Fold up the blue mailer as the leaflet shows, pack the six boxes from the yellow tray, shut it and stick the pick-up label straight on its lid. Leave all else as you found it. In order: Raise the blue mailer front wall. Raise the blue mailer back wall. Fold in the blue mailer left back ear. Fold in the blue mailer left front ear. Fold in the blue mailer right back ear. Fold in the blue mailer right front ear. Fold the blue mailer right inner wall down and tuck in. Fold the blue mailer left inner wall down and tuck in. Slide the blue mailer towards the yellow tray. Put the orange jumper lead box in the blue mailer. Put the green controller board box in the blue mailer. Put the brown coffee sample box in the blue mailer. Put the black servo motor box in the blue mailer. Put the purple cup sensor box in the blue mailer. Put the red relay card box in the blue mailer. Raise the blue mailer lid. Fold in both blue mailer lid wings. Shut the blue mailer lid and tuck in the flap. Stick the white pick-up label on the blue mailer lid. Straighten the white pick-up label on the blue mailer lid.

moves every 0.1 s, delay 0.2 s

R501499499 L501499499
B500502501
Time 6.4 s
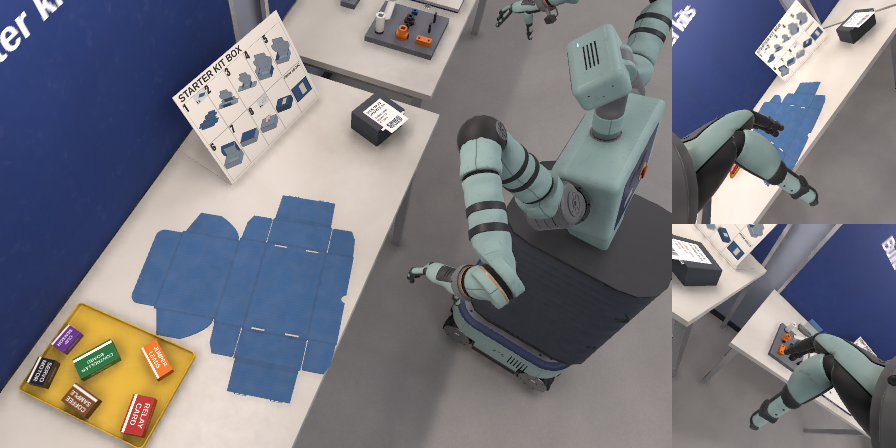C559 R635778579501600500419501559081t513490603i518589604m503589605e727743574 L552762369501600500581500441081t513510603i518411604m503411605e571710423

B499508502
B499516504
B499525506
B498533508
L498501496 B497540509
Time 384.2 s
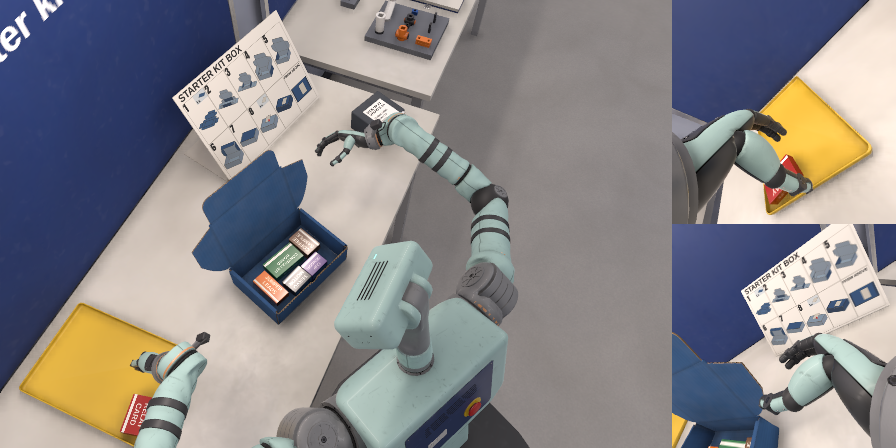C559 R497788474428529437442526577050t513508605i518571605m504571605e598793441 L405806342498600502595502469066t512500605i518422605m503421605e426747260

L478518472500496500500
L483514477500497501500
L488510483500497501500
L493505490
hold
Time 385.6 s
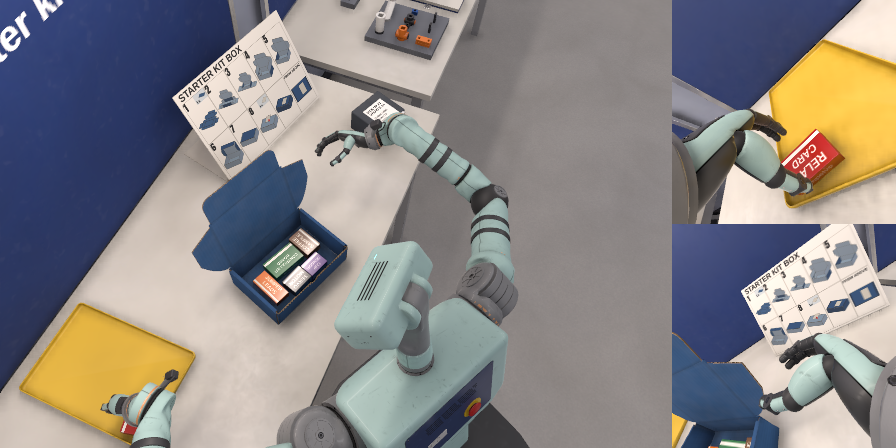C559 R497788474428529437442526578050t513508605i518571605m504571605e598793441 L389817324498600501598502479066t512500605i518422605m503421605e433752249

hold
L500503499i500501500m500501500
L500507498t500495500i500504500m500502500
L500510498t500498500i500503500
L500513499t500497500i500503500
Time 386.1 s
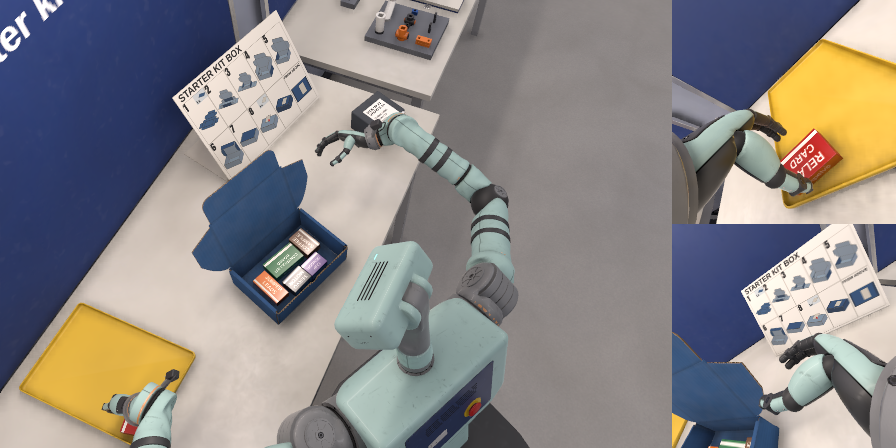C559 R497788474428529437442526578050t513508605i518571605m504571605e598793441 L389819324498600501598502479066t512500605i517422605m503422605e432752249

L500516500t501492500i500505500m500504500
L500515500t500499500i500499500m500501500
L501511500t500501500i500498500
L501505499
L501501499
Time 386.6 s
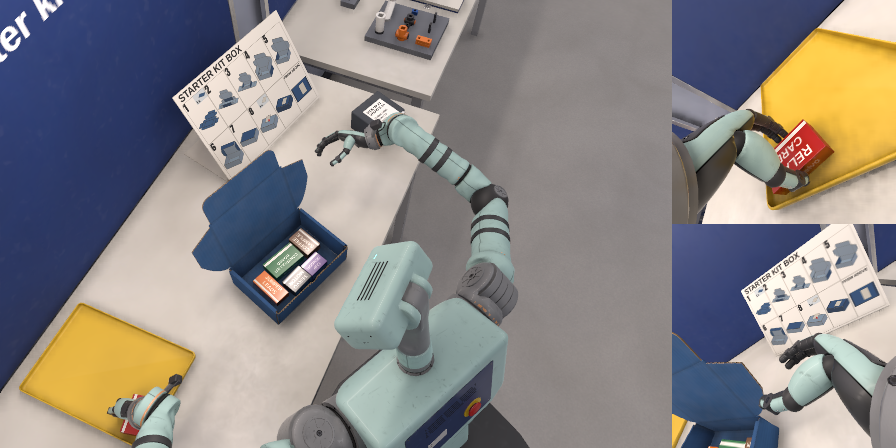C559 R497788474428529437442526578050t513508605i518571605m504571605e598793441 L389827324498600501598502479056t513494605i517426605m503425605e430751252

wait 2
Lt500498500i500504500m500503500
Lt500496500i500506500m500505500
Lm500505500
Lt500496500i500506500m500505500
Lt500496500i501500500m500505500
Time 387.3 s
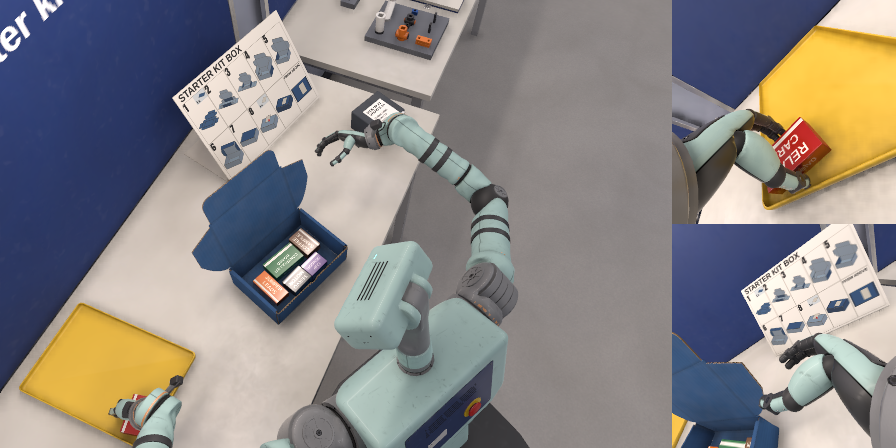C559 R497788474428529437442526578050t513508605i518571605m504571605e598793441 L389828324498600501598502479056t513495605i517427605m503426605e429751253

Li500499500m500505500
Lt500499500i500502500m500501500
Lt500494500i500506500m500502500
Lt501488499i500509499m500503499
Lt501486499i500509499m500504499
Lt501485498i500509499m500506499
L501497500
L501488500i499509499
L501478501
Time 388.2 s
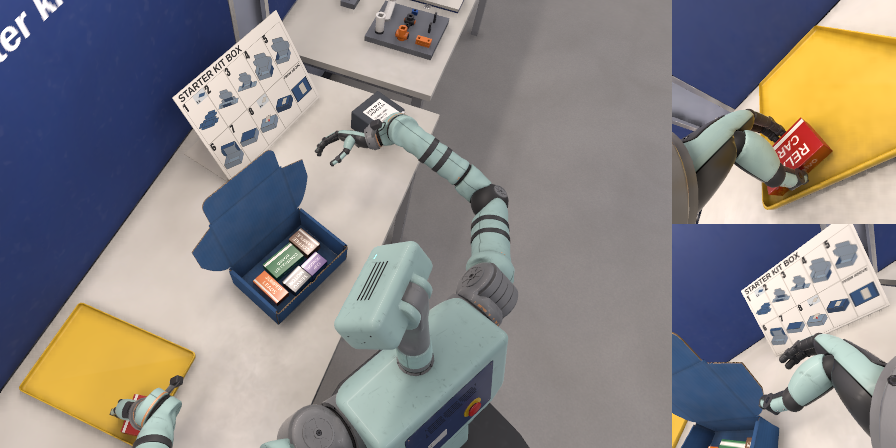C559 R497788474428529437442526578050t513508605i518571605m504571605e598793441 L389828324498600501598502479047t513491605i518432605m503431605e429751253

L505472506500502500500
L511468513500504500500
L519473522500506500500
L526479530500508500500
L529482534500510500500
